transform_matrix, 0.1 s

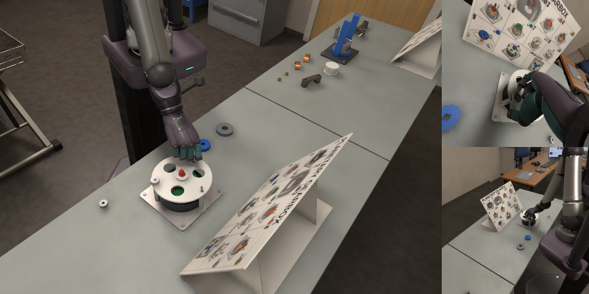R 414 -66 865, 0 0 -100, 100 0 0, 11, tips 18 29 106, 18 65 108, 6 45 70, -10 42 62, -22 41 56. Base. Camera 941 -363 1518, -56 43 -71, 56 83 7
matrix: -0.001 1.000 0.004 0.414 1.000 0.001 0.000 -0.066 0.000 0.004 -1.000 0.865; gripper: 0.011; thumb: 0.018 0.029 0.106; index: 0.018 0.065 0.108; middle: 0.006 0.045 0.070; ring: -0.010 0.042 0.062; little: -0.022 0.041 0.056
base: 0.000 0.000 0.000

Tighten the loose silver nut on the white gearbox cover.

matrix: 0.000 1.000 0.003 0.414 1.000 0.000 0.001 -0.066 0.001 0.003 -1.000 0.865; gripper: 0.013; thumb: 0.012 0.028 0.106; index: 0.023 0.067 0.108; little: -0.021 0.041 0.055
